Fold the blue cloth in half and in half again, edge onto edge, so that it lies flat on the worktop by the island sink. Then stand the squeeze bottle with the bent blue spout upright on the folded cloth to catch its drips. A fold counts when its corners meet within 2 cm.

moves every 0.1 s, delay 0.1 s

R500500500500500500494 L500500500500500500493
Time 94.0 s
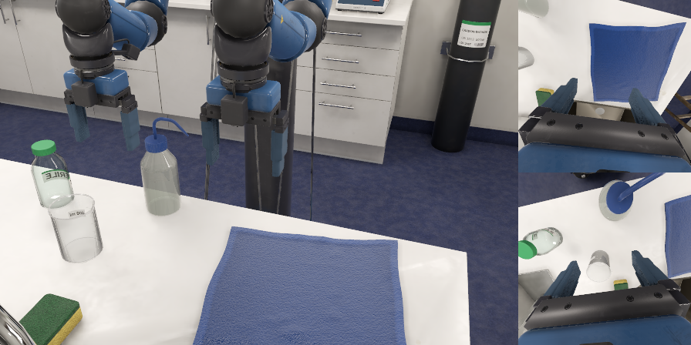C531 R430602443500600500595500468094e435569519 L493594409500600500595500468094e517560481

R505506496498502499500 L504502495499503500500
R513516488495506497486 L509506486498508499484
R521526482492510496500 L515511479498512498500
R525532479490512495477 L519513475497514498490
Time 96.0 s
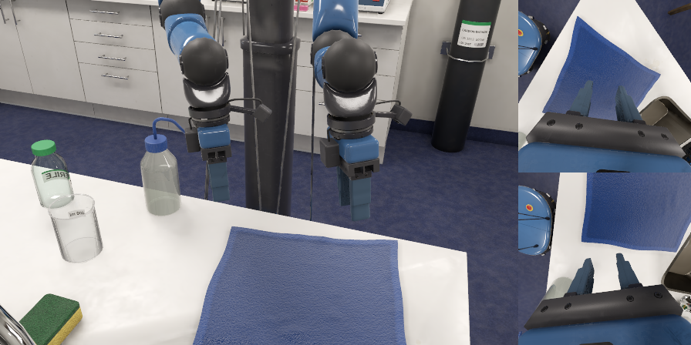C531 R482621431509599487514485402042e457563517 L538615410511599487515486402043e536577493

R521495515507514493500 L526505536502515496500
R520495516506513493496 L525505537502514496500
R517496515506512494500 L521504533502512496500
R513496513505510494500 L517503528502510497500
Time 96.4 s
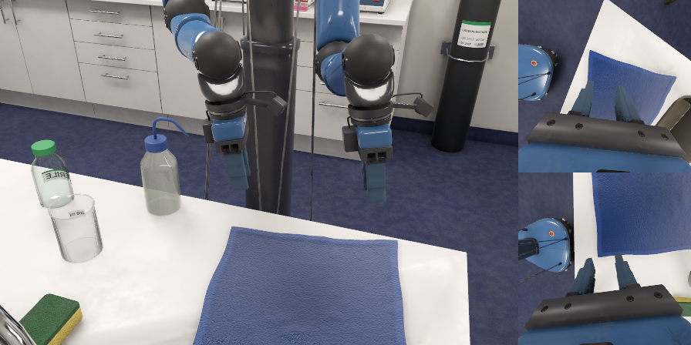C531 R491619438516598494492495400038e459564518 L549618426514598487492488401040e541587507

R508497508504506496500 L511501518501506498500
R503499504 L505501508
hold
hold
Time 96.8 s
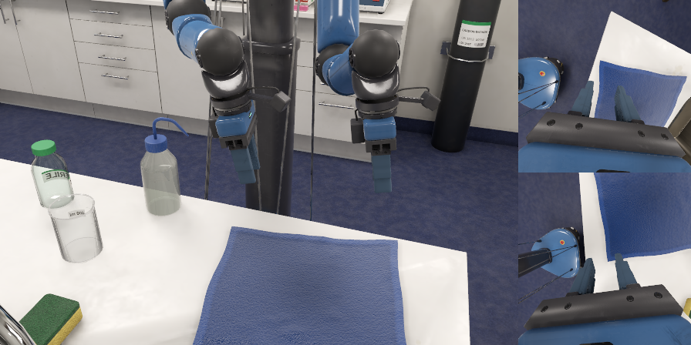C531 R494618441520598497484500401038e459566519 L553618433515598487485489402040e542591514

hold
R500502500 L499501500
R500508500e500509500 L500507501e500508499
R500515500e500518500 L500515501e500517499
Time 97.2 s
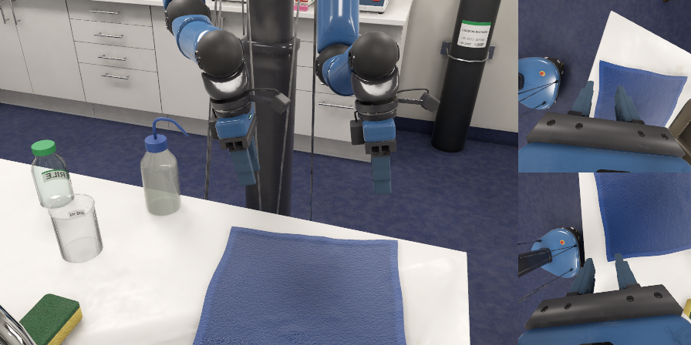C531 R494619441520598497485500401038e459566519 L553619432516598487485489402040e542591514

R500522500e499523501 L500522500e500522500
R500526499e499522501 L500526499e500522501
R500526500e499522501 L500527500e500522502
R500522500e499522501 L500523500e500521501
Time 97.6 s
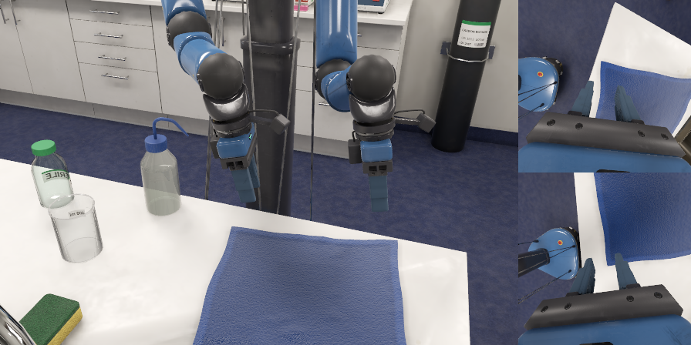C531 R494630441520598497485500401038e459574519 L553630433516598487485490402040e542600514

R500520501e500522501 L500520500e500521500
R500520501e500522501 L500519501e500521500
R500520500e500521500 L500519501e500521500
R500517500e500521500 L500517500e500520499
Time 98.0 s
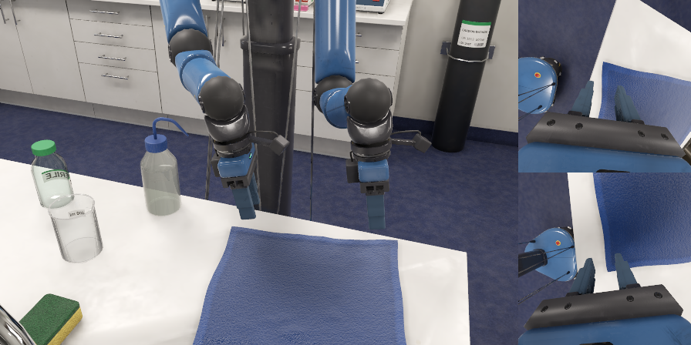C531 R494639441520598497485500401038e459584519 L553639433516598487485489402040e542609515

R500510500e500517500 L500511500e500516497
L500503500
hold
hold
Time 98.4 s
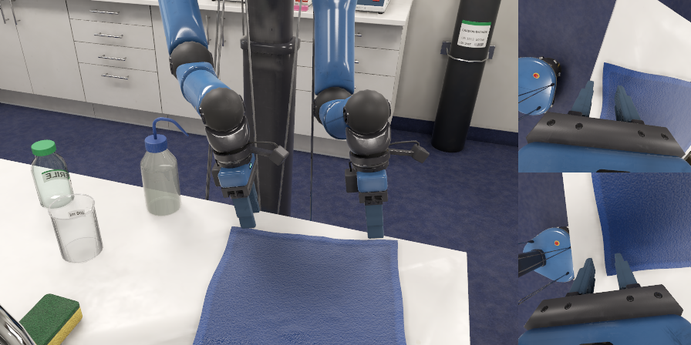C531 R494643441520598497485500401038e459591519 L553643432516598487485489402040e542616514

hold
hold
R500508499 L501507499506501499500
R501514498 L502514498511501498500
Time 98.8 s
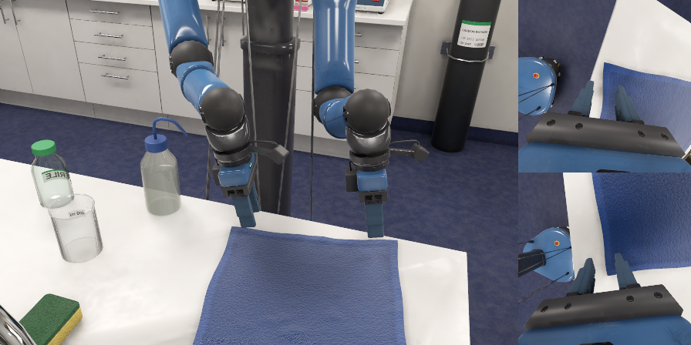C531 R494643441520598497485500401038e459590519 L553643433516598488485491402040e542616514

R501514498 L502514498508500499500
R500511499 L501512500
R500508501 L500509501
R500506502 L500506501
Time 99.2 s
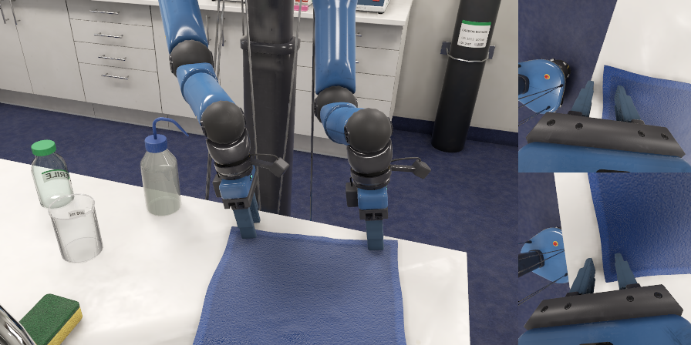C531 R494649440520598497485500401038e460590519 L554649432517599498484500401040e542614510

L500505501
R500505500 L500505501501500500497
R500505500 L500505500
R500505501501500500492 L500505500501500500490
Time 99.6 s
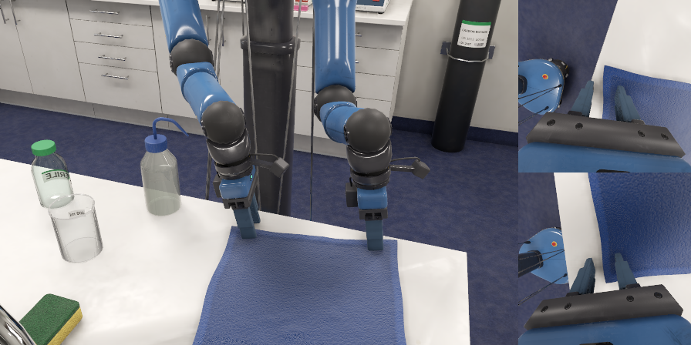C531 R494649440520598496485499401038e460590519 L554649432517598496484499401039e542614510

hold
hold
hold
hold
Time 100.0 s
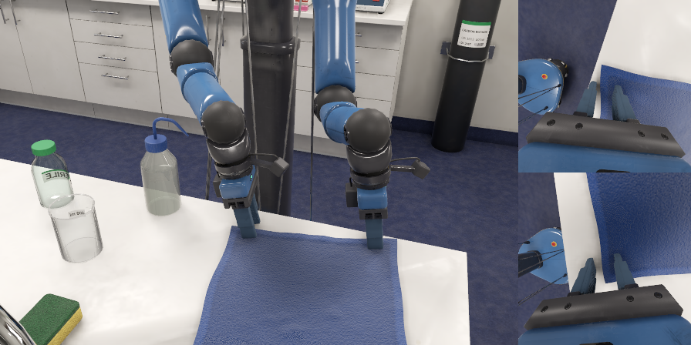C531 R494649440520598496485499401030e460590519 L553649432517599496485499401030e542614510

R500505501
R500505501501500500492 L500505501502500500492
R500505499 L500505499
R499505498502500500492 L500505497501500499484
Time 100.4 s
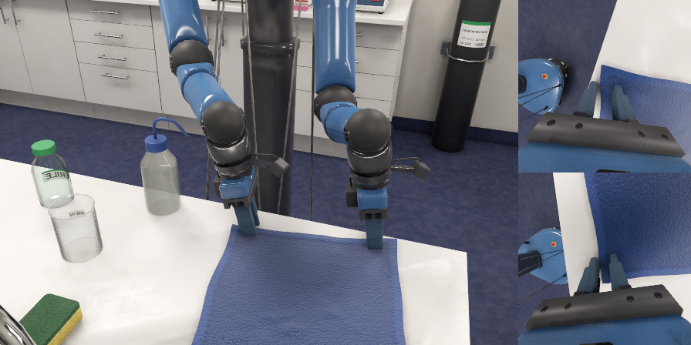C531 R494649440520598495485499401022e460590519 L553649432517599496485499401030e542614510

R499505496 L500505496
R499505496501500500494 L499505496501500500490
R499505495 L499505496
R499505496501500500497 L500505495501501500497
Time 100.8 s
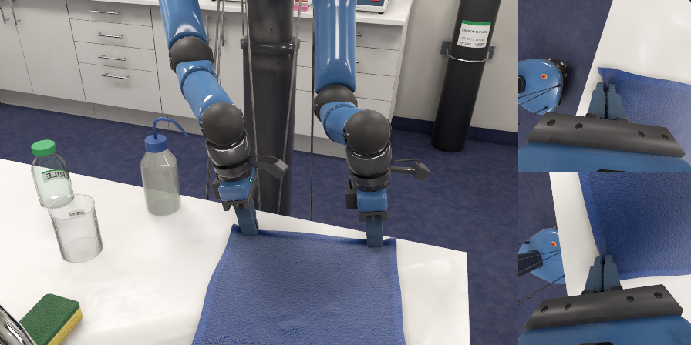C531 R494649438520598496485499401007e460588517 L553649430517598496485499401008e542613509

R499505495 L500505494
R499505495 L500505494501500500500
R499505496
L500505498
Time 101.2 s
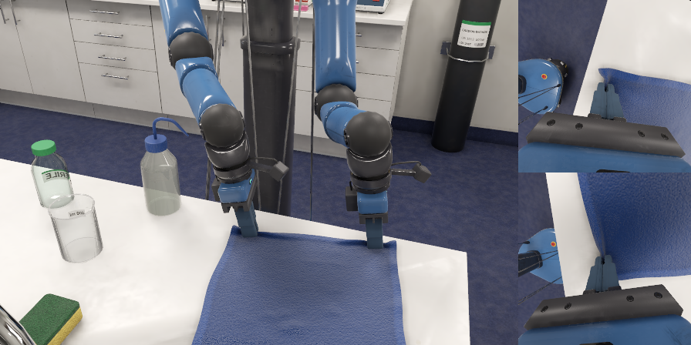C531 R494649437520598497485500401004e460585515 L553649429517599497484500401004e542612507

L500505499500500500490
hold
hold
hold
R500501501499501499500 L500501500499500500500
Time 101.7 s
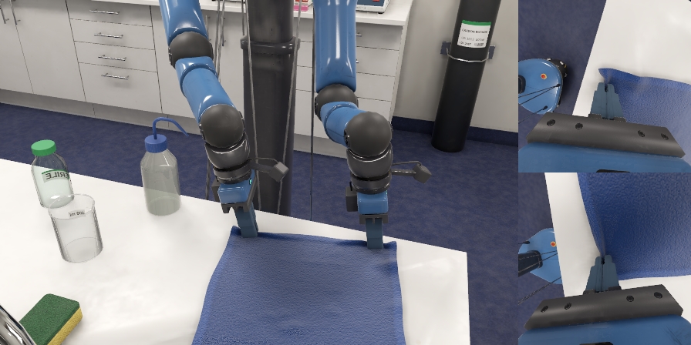C531 R494649437520598497485500401004e460584515 L553649428517599496484499401004e542612507

R501495505497502498500 L500495502496501500500
R502485510495502498500 L501484504493503501500
R503474516492503498500 L501472507489504502500
R503467520490504497500 L500466510486505503500
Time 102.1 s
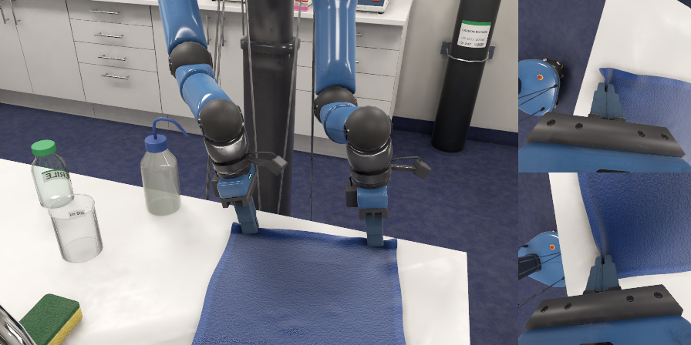C531 R494646438522597492482496402004e459592520 L553646429516598491482493402004e542614511

R503463520490505497500 L499463511485506504500
R502462519490505498500 L499462509485506504500
R501463518490506498500 L499463507485506504500
R500463518489506498500 L499465507485507504500
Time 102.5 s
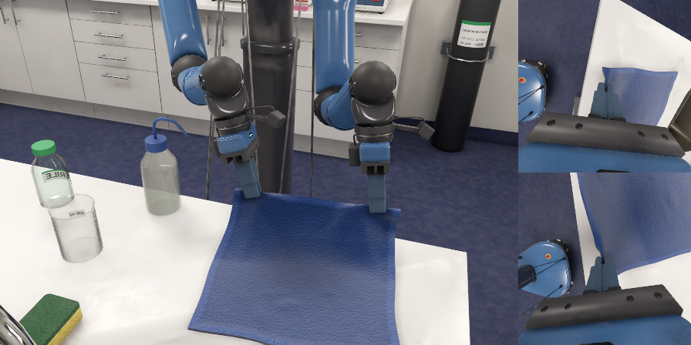C531 R496630447525594475475481405004e457604532 L553630433509594468475471408003e543618519

R500463519489506498500 L499466508486507505500
R500464521488507498500 L498468509486508505500
R500465522487508499500 L497472509486508505500
R501472523488507500500 L498478509488507505500
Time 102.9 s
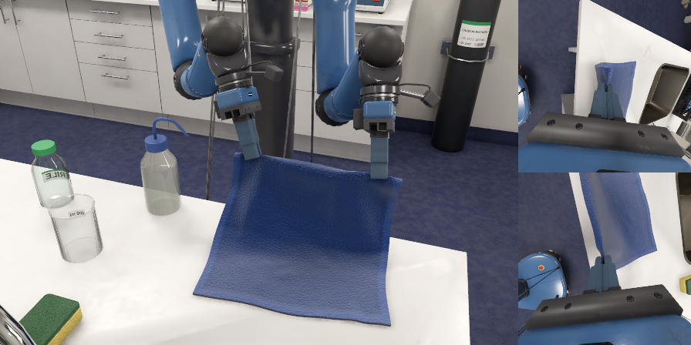C531 R496614455525587457465466412004e457610541 L552615437498585448468450420003e545620525

R505491525493504500500 L500489510490506505500
R508509524497502500500 L502502510493504503500
R508518518 L503514508497502501500
R505517510 L502518505
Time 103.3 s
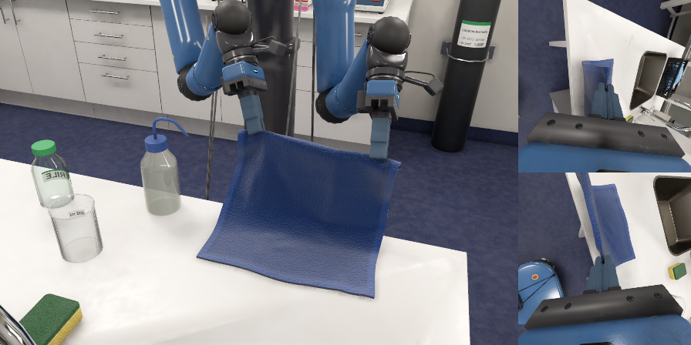C531 R498609466521581445459456420004e458615551 L552610441487576436465436431003e546622533

R502510504 L501511502
hold
hold
hold
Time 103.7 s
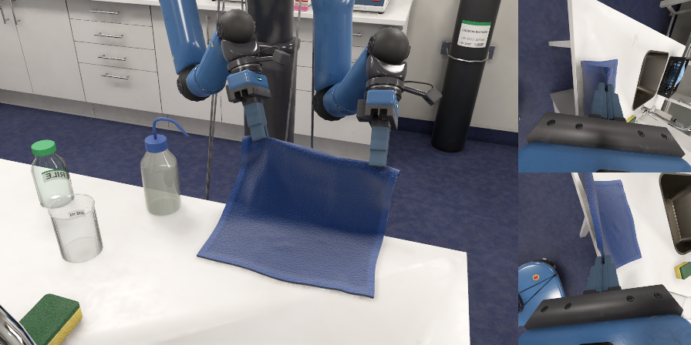C531 R499614469521581445459456420004e457617555 L552615443487576436465436432003e545623538

L500500500
hold
hold
hold
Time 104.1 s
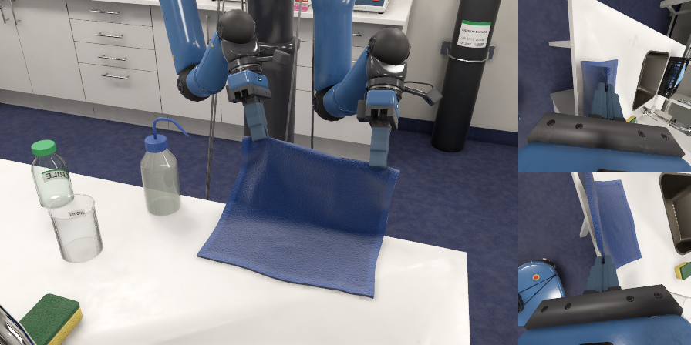C531 R499614469521581445459456420004e457617555 L553615442487576436465436431003e545623538

R500500500
hold
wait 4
R493500491501496501500 L497500499501496499500
R486500481504492501500 L493500498504492498500
